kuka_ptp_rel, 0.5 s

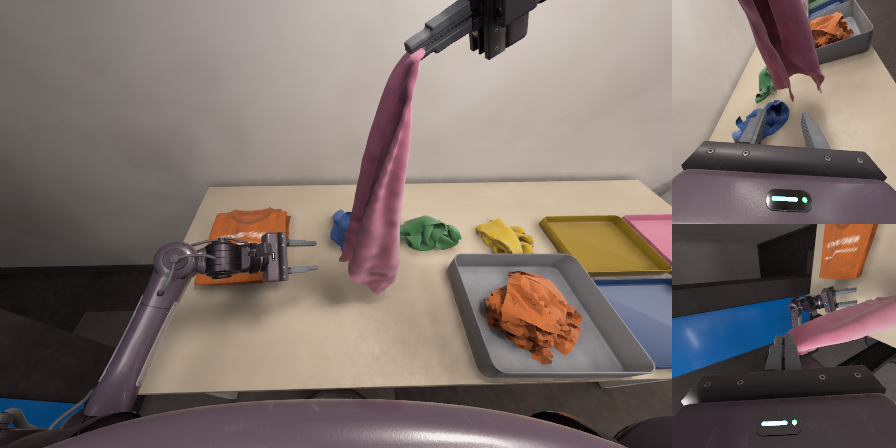R joints 138 49 -115 85 -30 77 -5, 498 -104 665, -16 85 -50, 8 -49 -87, 2. L joints 2 26 -4 109 -70 -8 -3, 461 61 235, 31 -85 -43, -88 -9 -47, 50. Torso joints 846. Base. Head 0 50. Camera 133 -1 757, 64 0 -77, 0 -100 0

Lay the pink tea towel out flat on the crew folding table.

R: PTP_REL {A1 0.05, A2 -0.03, A3 0.01, A4 -0.08, A5 -0.02, A6 0.08, A7 0.03}
R: GRIP(0.0)
L: PTP_REL {A1 1.62, A2 -1.78, A3 -1.42, A4 -1.78, A5 -0.86, A6 0.34, A7 18.47}
